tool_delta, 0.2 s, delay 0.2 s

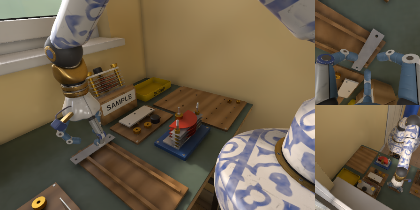R -206 328 396, 0 100 0, -78 0 63, 48, tips 0 -32 132, 28 16 133, -27 16 133. Base. Camera 365, -2 49 87, 100 5 0

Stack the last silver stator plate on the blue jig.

R500500524500500500499t500500501i500500500m500500500 B500500500
